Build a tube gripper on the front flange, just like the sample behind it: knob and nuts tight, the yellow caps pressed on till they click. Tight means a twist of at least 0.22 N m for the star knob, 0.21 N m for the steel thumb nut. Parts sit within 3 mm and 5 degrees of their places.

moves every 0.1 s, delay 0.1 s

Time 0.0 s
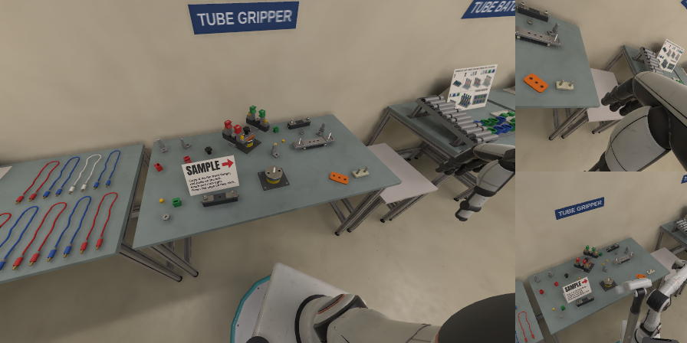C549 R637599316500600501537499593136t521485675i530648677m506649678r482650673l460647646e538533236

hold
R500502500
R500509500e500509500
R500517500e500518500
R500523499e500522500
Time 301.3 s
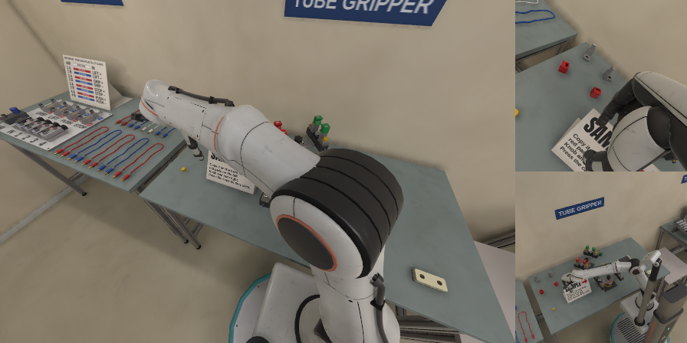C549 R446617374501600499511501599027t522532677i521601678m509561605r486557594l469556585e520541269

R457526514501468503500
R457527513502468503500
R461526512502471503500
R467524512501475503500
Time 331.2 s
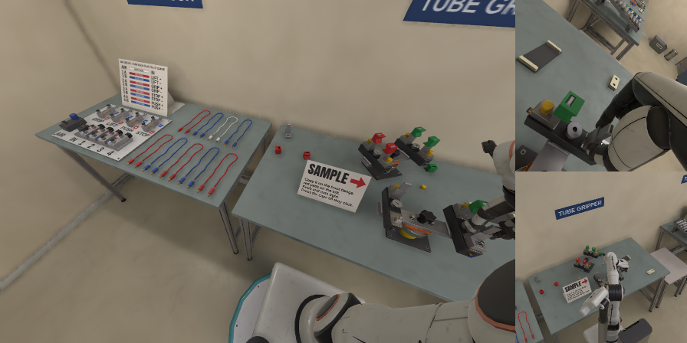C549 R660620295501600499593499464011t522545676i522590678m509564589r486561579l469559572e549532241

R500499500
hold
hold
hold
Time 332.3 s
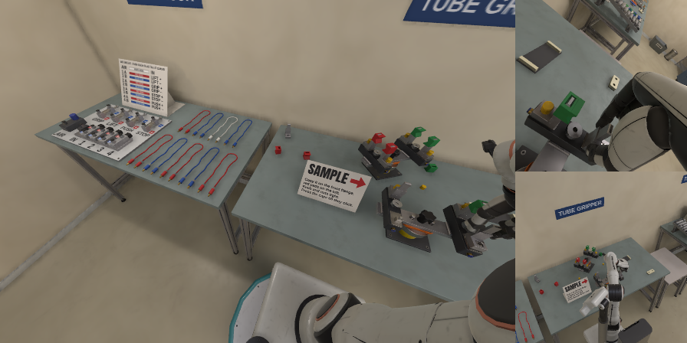C549 R660620295501600498593499464013t521543676i521591678m509564589r486561579l469559572e549532241

R500496499t500498500i500502500
R500494499t500494500i500505500m500499502r500499501l500499501
R500489499t500492500i500507500m500497505r500498506l500499504
R501480500t500493500m500499505r500498505l500498504
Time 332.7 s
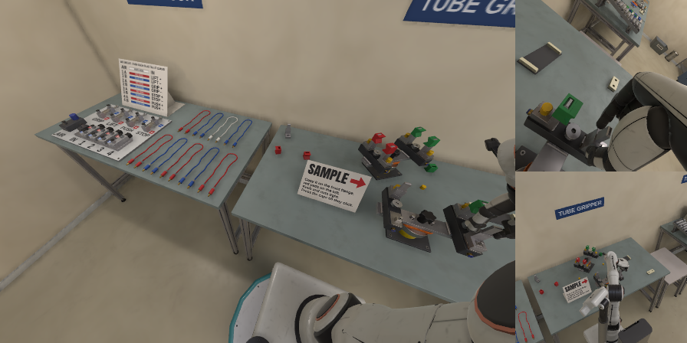C549 R660618295501600499594499465020t521538676i521596678m509563591r486560580l469558573e548532241

R500473501m500498510r500498509l501498508
R498470504500501500500m500500509r500499506l500499505
R496469508500503500500m500500504r500500505l500500504
R490475516500505500500m499500503r500500503l501500502
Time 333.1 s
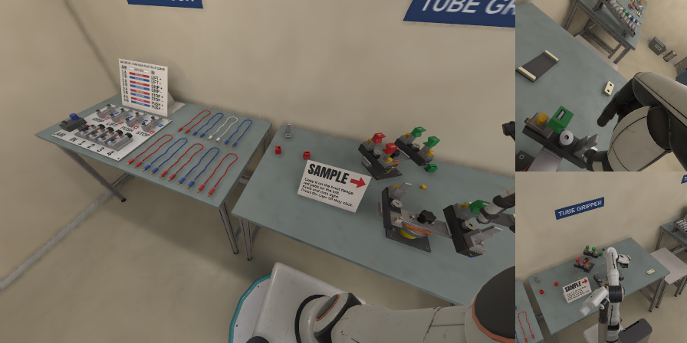C549 R660606296501600499593498464026t521533676i522600678m509561601r486558589l469556581e547532240

R484483525500507501500m499500503r500500503l501500502
R479492536500510501500l501500502
R476500544500512501500m500501502r500499502l500499502
R473509547500513501500m500501502
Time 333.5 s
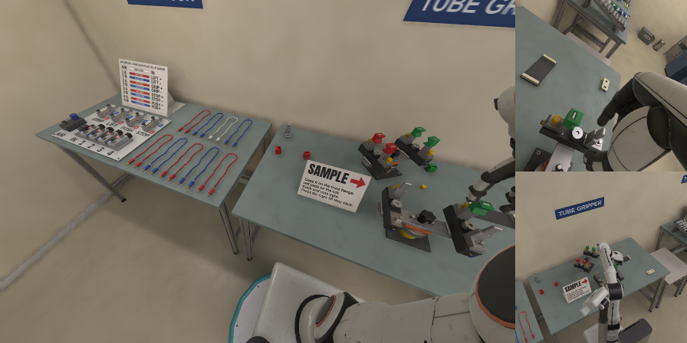C549 R653599309501600499588498452026t521533676i522600678m509561604r486558593l470556584e550532243

R472516548500513501500
R471521550500514501500
R472523551500514501500
R473525551501514502500
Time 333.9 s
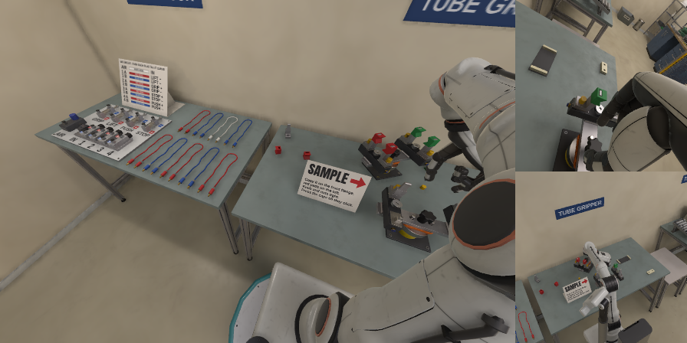C549 R640606330502600499576498435027t521533676i522600678m509562605r486557594l469555585e558534257

R474527550501513502500
R474527547501513501500
R473527546501513501500
R474529546501513501500
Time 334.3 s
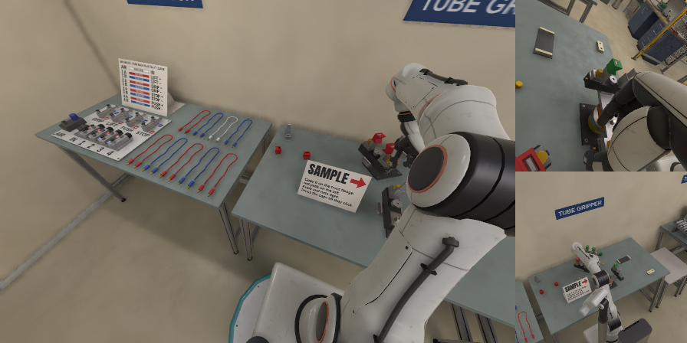C549 R629617351501600499560498420027t521533676i522600678m509562605r486557594l469555585e564542278

R476531545501512501500
R477531539501511501500
R478529534502509501500
R482527528502508501500
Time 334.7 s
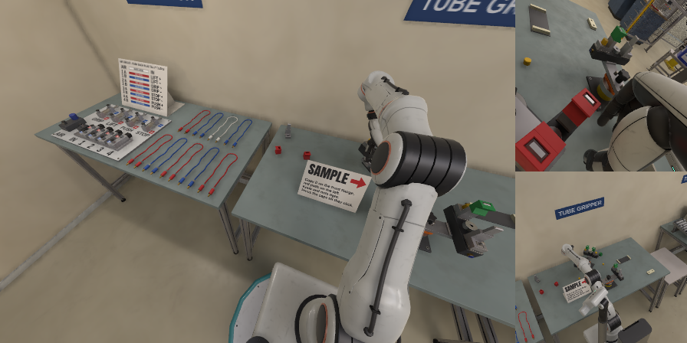C550 R618630370501600498545498411027t521533676i522600678m509562605r486557594l469555585e567556298

R486526521501506500500
R491525514501504500500
R495522507
R498516502
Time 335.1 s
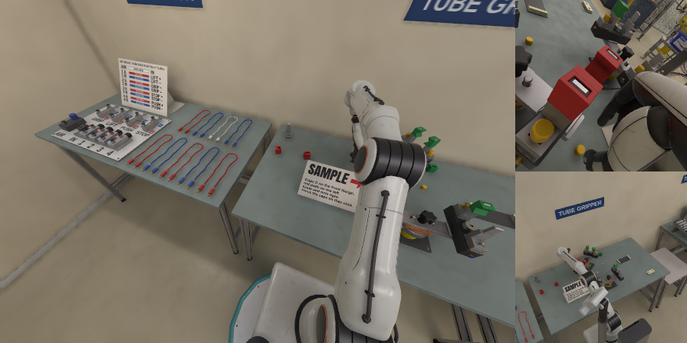C550 R613641379501600498537498407027t521533676i522600678m509562605r486557594l469555585e568567308

R499509500501500501500
R500503499
R501501499
hold
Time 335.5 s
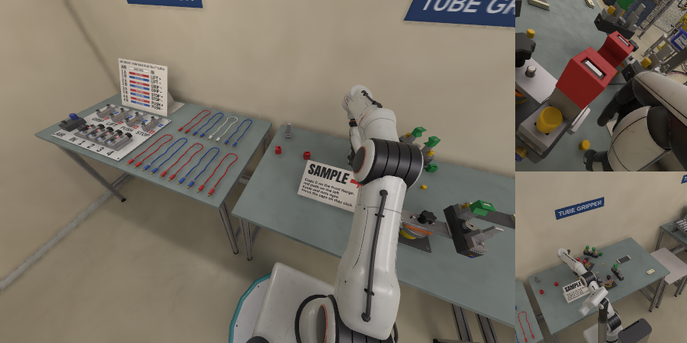C550 R612645379500600499537499407027t521533676i522600678m509562605r486557594l469555585e568568309

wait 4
R501499498
hold
hold
hold
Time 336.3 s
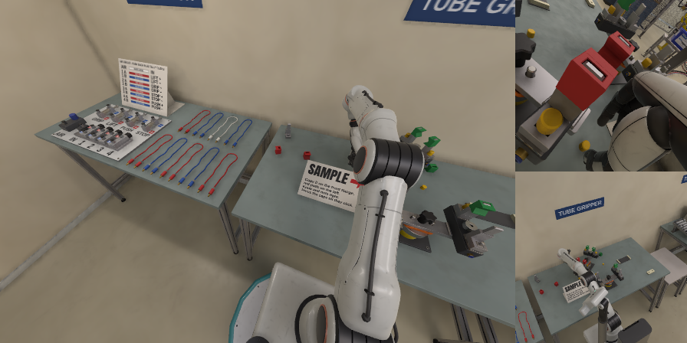C550 R613645379500600499537499407027t521533676i522600678m509562605r486557594l469555585e568568309

R499503499t500501500
R498508498t500505499i500495499m500500499r500500499l501501499
R498515498501500499500t500502500i499498500m500501500r500500501l501500500
R498519498t500503500i500497500r500500499
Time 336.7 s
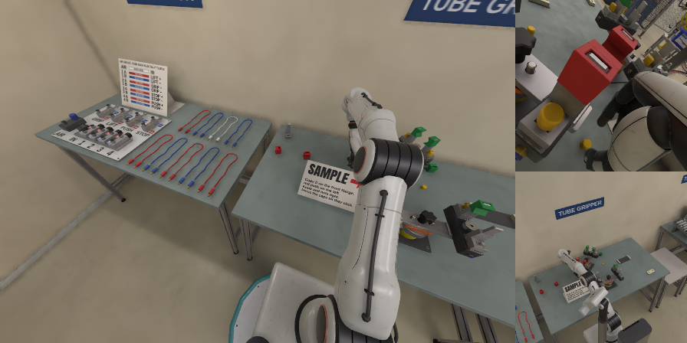C550 R612647379500600499537499407025t521535676i522599678m509562605r486557594l470555584e568568309

R498518499t501508498i501491498m500500497r500501497l500500497
R499514500t500501500i500498500m500500501r499500500l500501500
R499509500t500504499i500495499m500500498r500500499l500501499
R500505500t499495501i499504501m500500502r500500502l500500502
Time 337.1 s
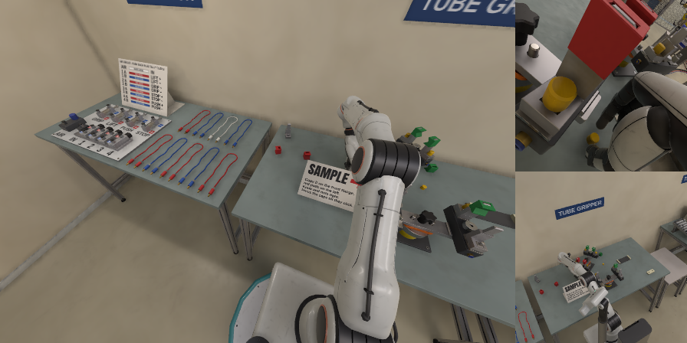C550 R611656379501600500537499407017t522540675i522594677m509562604r486557592l470556583e567569310

hold
Rt500496501
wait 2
R501498498t500505500i500496500
R501497497
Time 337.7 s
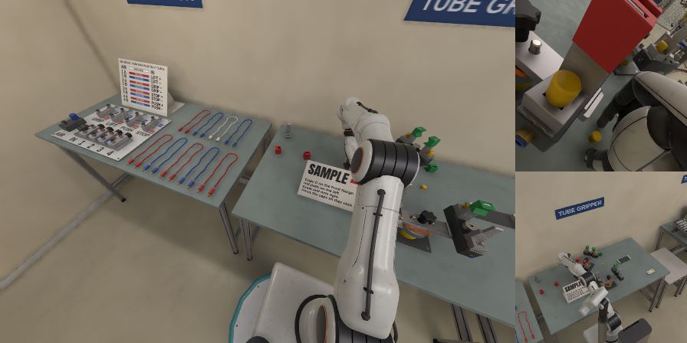C550 R611657379501600500537500407022t521536676i522596678m509562605r486557594l469556585e568569311

R501497498i500496500
Rt500503500i500496500
Rt500503500i500496500
Rt500503500i500495500
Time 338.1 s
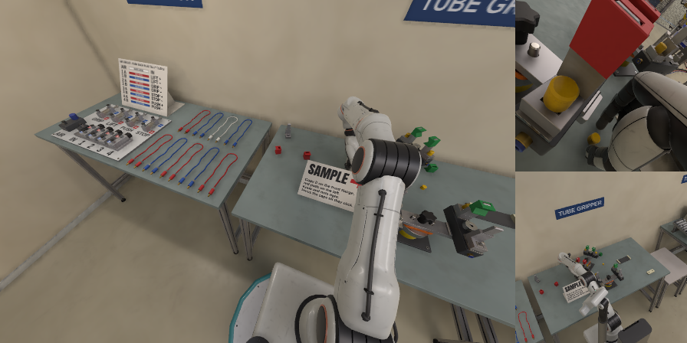C550 R612656379501600500537500407014t521541676i522592678m509562605r486557594l469556585e568569310

Rt500503500i500495500
Rt500503500i500495500
Rt500503500i500495500
Rt500503500i501495500
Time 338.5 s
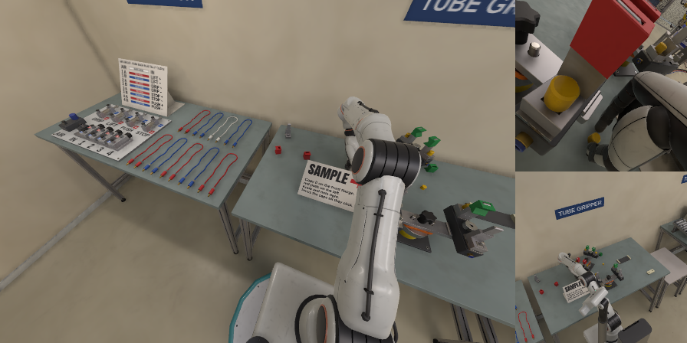C550 R612656379501600500537500407007t522545676i522586678m509562605r486557594l469556585e568569310

Rt500503500i501495500
Rt500501500i500497499
Rt501507498i501493497m500500497r500500497l501500498
Rt501513496i502488495m500499495r500500496l501501496
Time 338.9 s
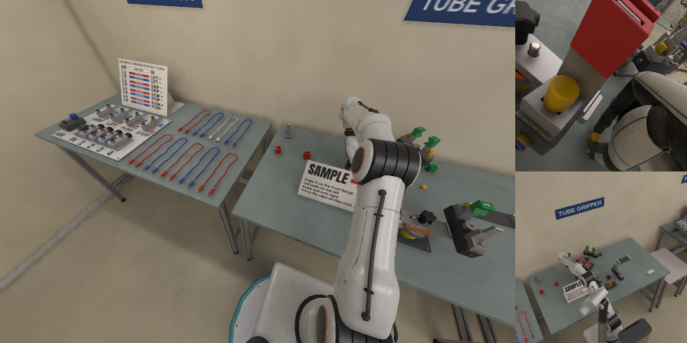C550 R612656379501600500537500407004t522546677i523583679m509562605r486557594l469556585e568569310

Rt501515496i502487496m500500495r500500496
Rt501514496m500500495r500500496l501501496
Rm500500496r500500496l501501497
Rm500500496r500501496l501501497
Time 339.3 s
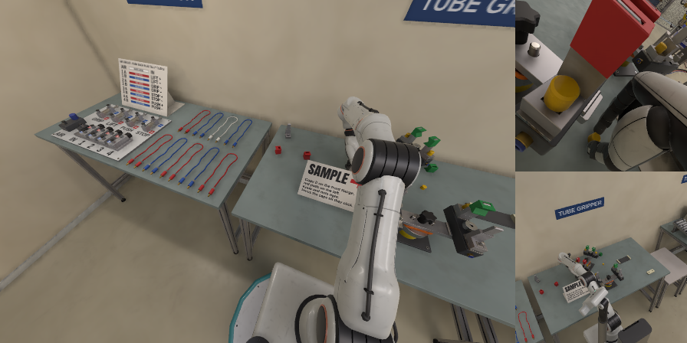C550 R612656379501600500537500407002t521548676i523581678m509562599r486557589l470557580e568569310

Rt502514496m500500496r500501496l500501497
Rm500500496r500501496l500501497
Rm500500496r500501496l500501497
Rt503514496m500500496r499501496l500501497
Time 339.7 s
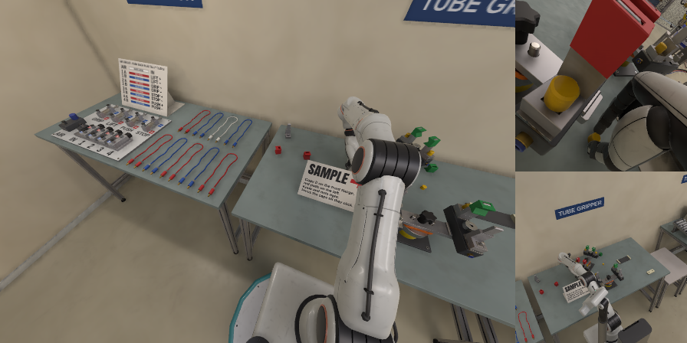C550 R612656379501600500537500407002t521548676i523581678m509562594r486558584l470558576e568569310

hold
R500498499m500502498r499502498
R501494498
R501488497
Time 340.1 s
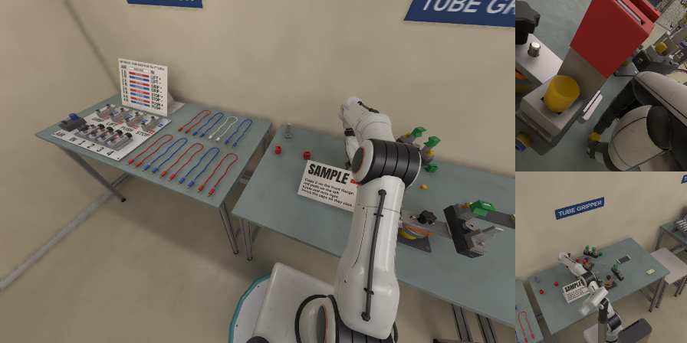C550 R612656379501600500537500407003t522548676i523581678m509563590r485559580l469559573e568569310

R503480492500499500500
R506473486500497500500
R510467477500495500500
R514464469500493500500
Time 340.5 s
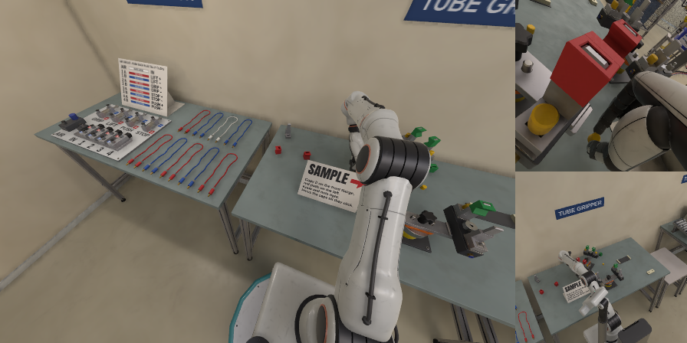C550 R613649377501600500538500408003t522548676i523581678m509564590r485560580l469559573e567564306

R519460462499491500500
R523457457499489500500
R526459454499488500500
R527463452499488500500
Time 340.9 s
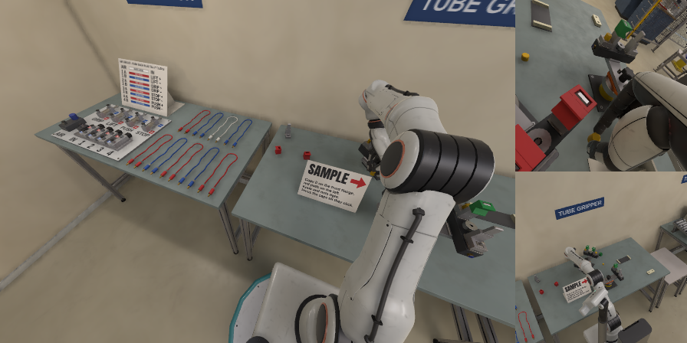C550 R621631360500600501552501414003t522548676i523581678m509564590r485560580l469559573e566548289

R526465451499488499500
R524466451499488499500
R524467449498488499500
R526468447498488499500
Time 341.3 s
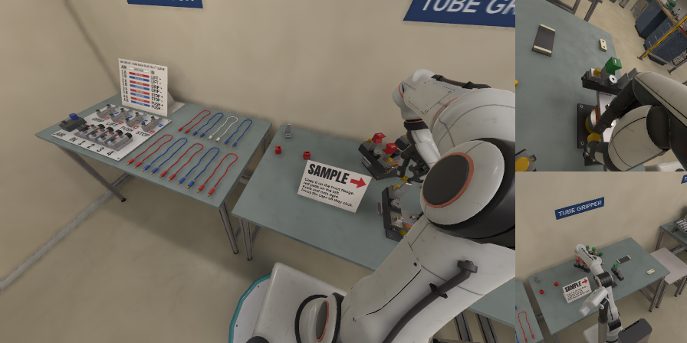C549 R632615340500600502567501426003t522548676i523581678m509564590r485560580l469559573e562537268

R527471448499488499500
R528473449499487499500
R527476449499487499500
R525480449499487499500
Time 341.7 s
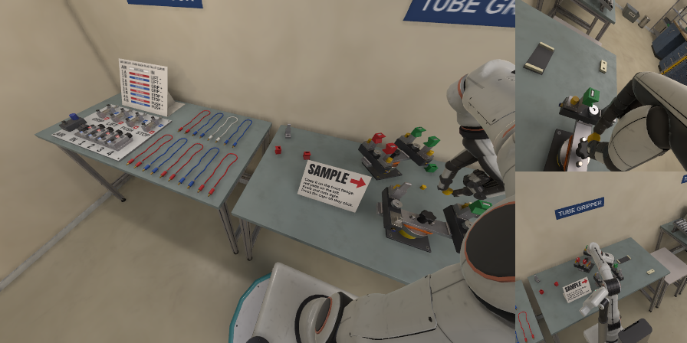C549 R644603317499600501580501440003t522548676i523581678m509564590r485560580l469559573e554532249

R524487451499488498500
R523494455499490498500
R519504464499492499500
R514512474500494499500
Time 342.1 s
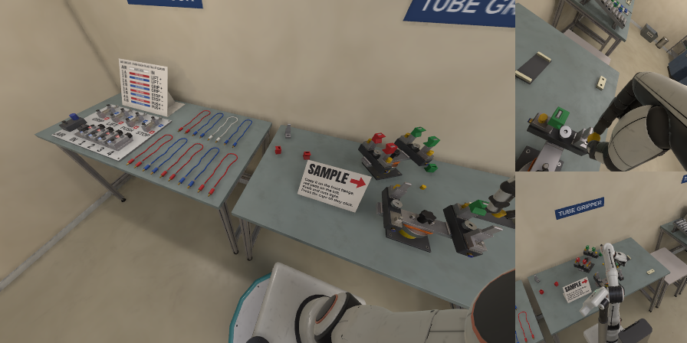C549 R655597296499600501590501456003t522548676i523581678m509564590r485560580l469559573e546532239

R509523485500496498500
R505531493
R501531498499500499500
R499526500
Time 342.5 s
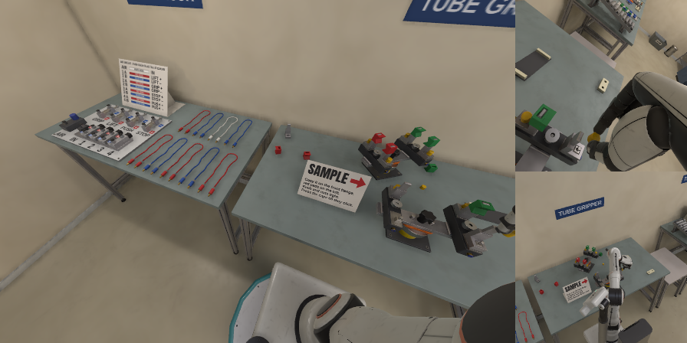C549 R660607289500600501593501463003t522548676i523581678m509564590r485560580l469559573e543532238

R499518500
R500512500
R500505500
hold
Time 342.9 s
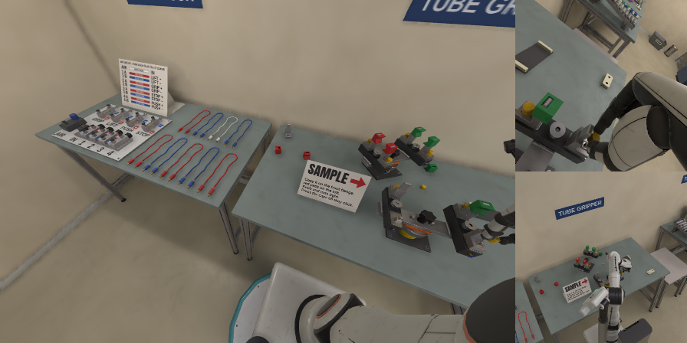C549 R659615288500600501593500462003t522548676i523581678m509564590r485560580l469559573e544532238

hold
hold
hold
R500500500
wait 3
R499501500
R497502499
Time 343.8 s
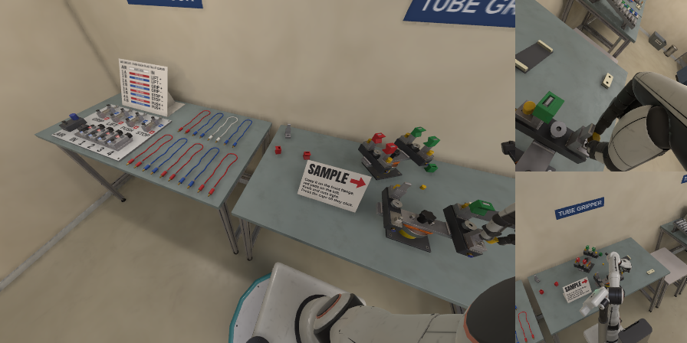C549 R659616289500600500593500462003t522548676i523581678m509564590r485560580l469559573e544532238

R496504499
R497504499501500499500t504514496m500500499
R498505499
R499505499500500500500
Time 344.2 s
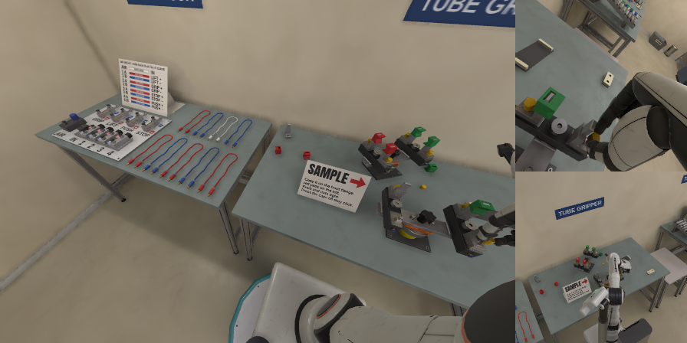C549 R658617288501600501593500462003t522548676i523581678m509564589r485560580l469559573e543532238

R500504500
R500504501
R500504500t501514496i502488496
R500503500
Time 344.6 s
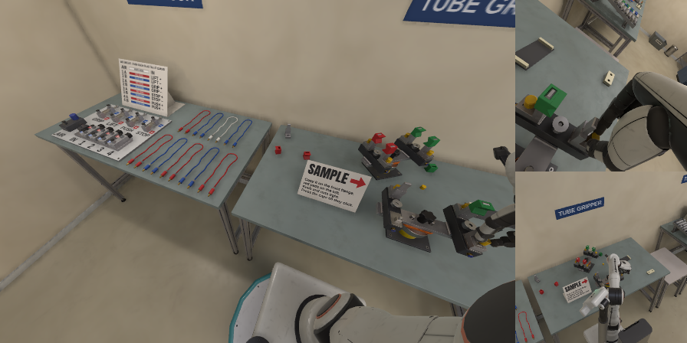C549 R658619288501600501593500462001t524549676i523580678m509564589r485561579l469559573e544532238

R500502499
hold
hold
hold
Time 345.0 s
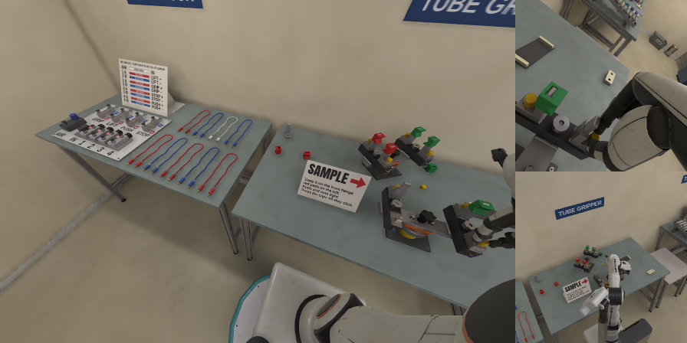C549 R658621288501600501593500462003t524548676i523581678m509564589r485561579l469559573e544532238

Rt500508498i501492498
Rt500501500i500499500
Rt500499500i500501500
Rt500499500i500501500
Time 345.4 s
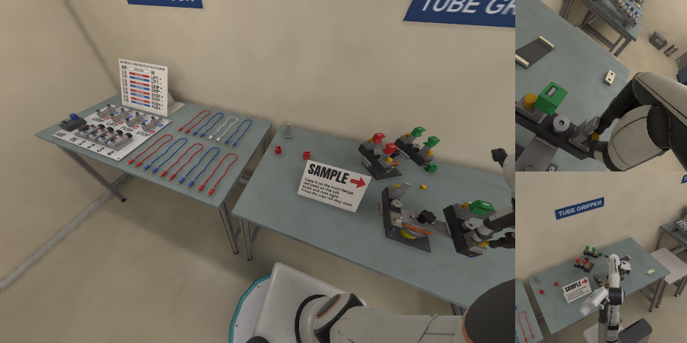C549 R658621288501600501593500462004t523548677i523582679m509564589r485561579l469559573e544532238

Rt500498499i500502499
Rt500498499i499502499
Rt500495500i499507500m500500503r500499502l500499502
Rt499497500i499506500m500498510r501497509l500499505
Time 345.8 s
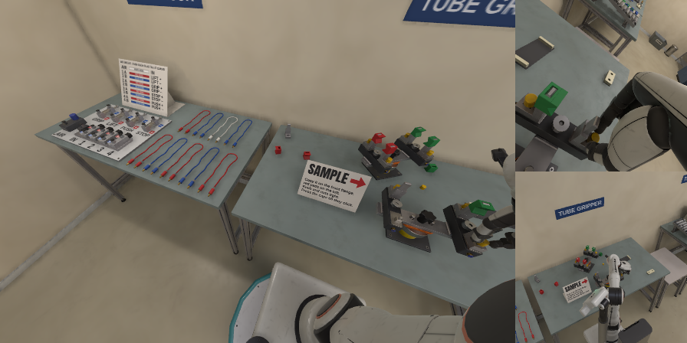C549 R658621288501600501593500462007t523545676i523584678m509564589r485561579l469559573e544532238

R500498500t499499500m500499507r500499507l500499506
R499494500t499501500m500497507r500499504l500499503
R498491500m499498506r500500503l501497505
R497491500
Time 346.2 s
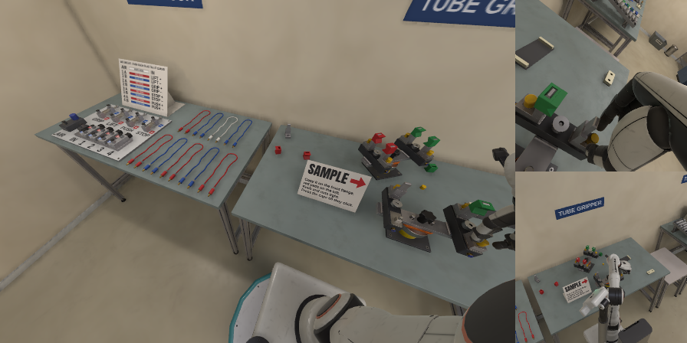C549 R658620288501600501593500462012t522543676i522590678m510562597r486559587l469558578e543532238

R495493502t499500500m500500503r500500503l501498504
R491496504m500501503r500500503l501500503
R489499505r500500503
R490500504r500499502
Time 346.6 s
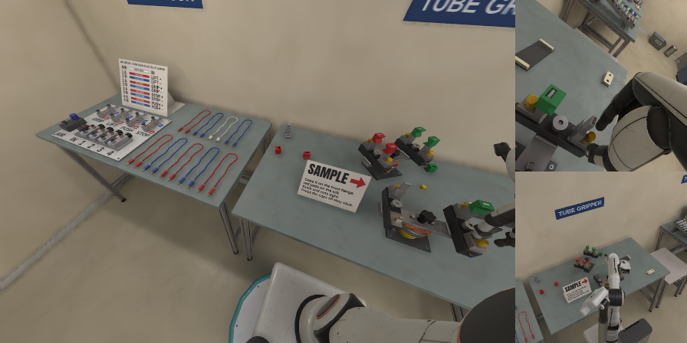C549 R656617289501600501593499462011t522543676i522590678m509560603r486558591l470555583e542532236

R493501503m500501502r500499502
hold
R499500500
hold
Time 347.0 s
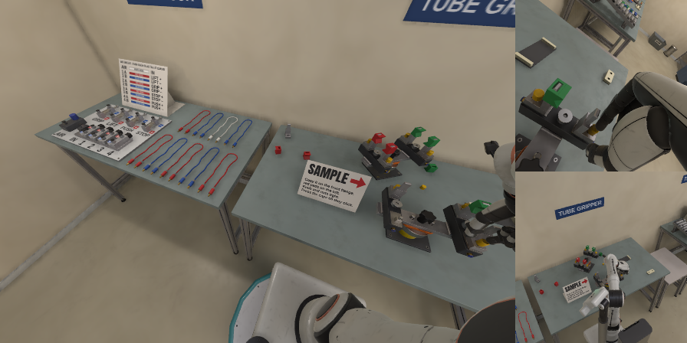C549 R653617290501600501593499462011t521543676i522590678m509561606r486557594l470555585e541532235

hold
R500500500
R500503500
R499506499
R499507499
R499509499
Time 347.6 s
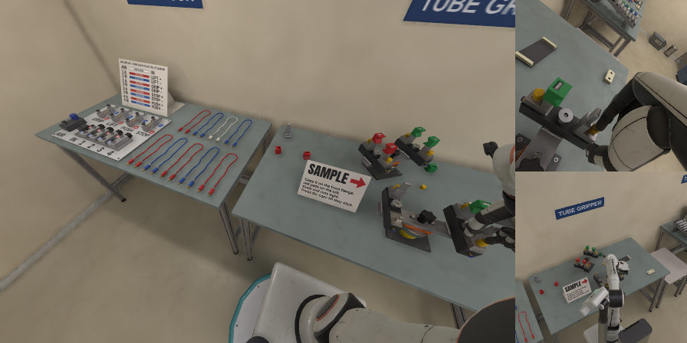C549 R653618290501600501593499462011t521543676i522590678m509561606r486557594l470555585e541532235

R499509500
R498509500i499501501
R498510500
hold
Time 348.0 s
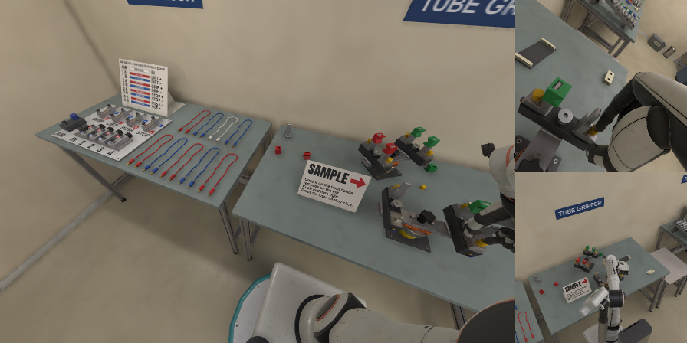C549 R653618290503600501593498462011t521543676i522589677m509561606r486557594l470555585e541532235

hold
R499498500t500497501i499506502
R497495500t500495501i499510502
R497484500t500495500
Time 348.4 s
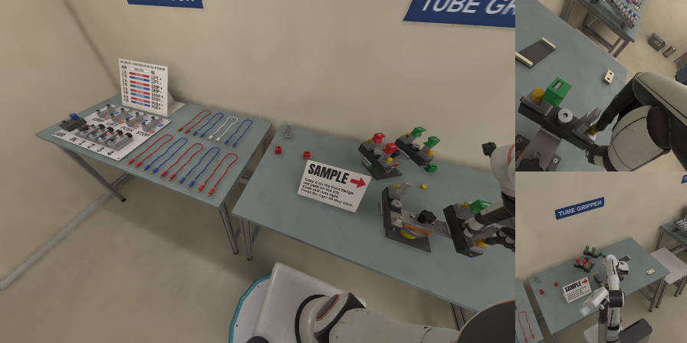C549 R653617290502600501593499462014t521541677i521592679m509562606r486557594l470555585e541532235

R498473501i500502499
R500467501i500499499
R503470502
R508477509501499500500
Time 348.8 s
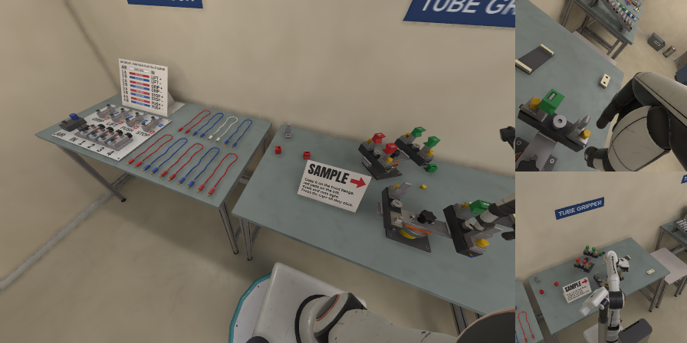C549 R652606291501600501593499462020t521538676i521595678m509562606r486557594l470555585e539533234

R513485519502498500500
R520491530504498499500
R526495539505497498500
R529501545506496498500
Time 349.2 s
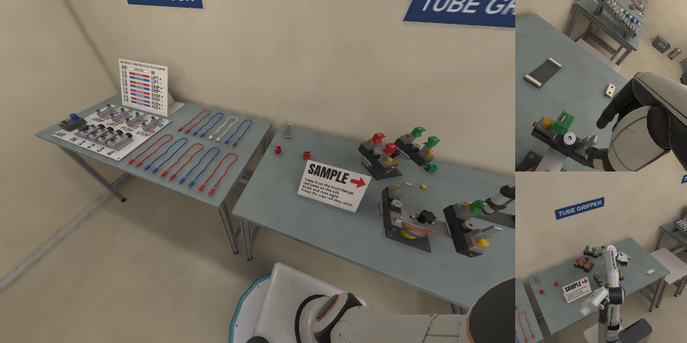C549 R659600301502600505594500465020t521538676i521595678m509562606r486557594l470555585e545532238

R531505549507496498500
R531506552508496497500
R530506553508496497500
R529508554508496497500
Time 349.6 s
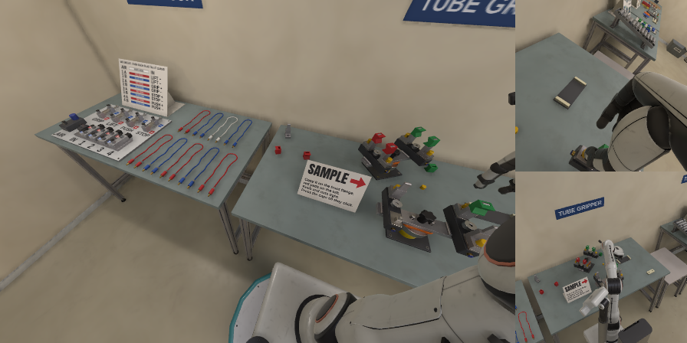C549 R673602323503599514596501471020t521538676i521595678m509562606r486557594l470555585e559533250

R529511557509496497500
R529514555509496497500
R530516552509496497500
R531519549508496497500
